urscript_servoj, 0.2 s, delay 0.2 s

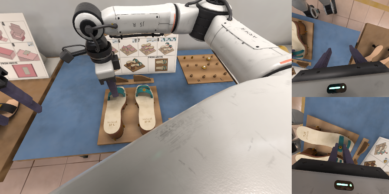R joints 90 26 -87 99 -89 93 -3, 445 -78 91, 0 0 -100, 97 -25 0, 19. L joints 111 43 -101 101 105 -91 52, 456 202 158, 0 0 -100, 7 100 0, 76. Torso joints 354. Head -31 55. Camera 132 -38 462, 49 -30 -82, -52 -85 0
servoj([1.5795, 0.4518, -1.5152, 1.7194, -1.5506, 1.6268, -0.0477]) # right
rq_move(217) # right
servoj([1.9296, 0.7585, -1.7616, 1.7644, 1.8383, -1.5837, 0.9155]) # left
rq_move(103) # left
set_torso([0.354])
set_head([-0.5491, 0.9579])

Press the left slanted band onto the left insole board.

servoj([1.5682, 0.4516, -1.5223, 1.7199, -1.5624, 1.6169, -0.0473]) # right
rq_move(255) # right
set_head([-0.5471, 0.9579])
